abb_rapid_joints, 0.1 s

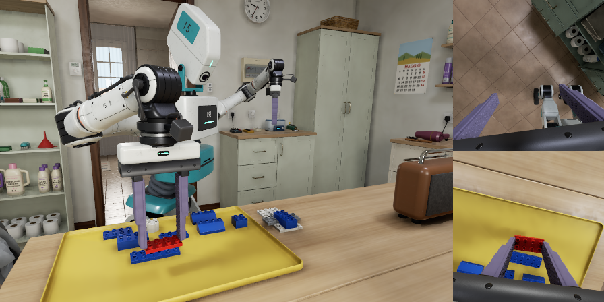R joints 77 94 -61 78 86 -106 28, 321 -653 79, 0 -1 -100, -70 -71 1, 57. L joints 132 61 -97 106 -61 112 -121, 368 301 217, 0 -1 -100, 15 -99 1, 128. Torso joints 279. Base. Camera 570 -1047 315, -31 93 -18, 95 31 1
T_ROB_R: MoveAbsJ [77.3,93.7,-60.6,78.0,86.5,-106.3,28.3], vmax, fine, tool0;
T_ROB_R: g_MoveTo 56.6;
T_ROB_L: MoveAbsJ [131.7,60.5,-96.8,106.1,-60.8,111.8,-121.0], vmax, fine, tool0;
T_ROB_L: g_MoveTo 128.0;
Set_torso [278.7];
Set_base [0.0,0.0,0.0];

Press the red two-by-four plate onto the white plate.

T_ROB_R: MoveAbsJ [76.8,93.0,-60.2,83.8,88.7,-106.4,35.8], vmax, fine, tool0;
T_ROB_R: g_MoveTo 46.6;
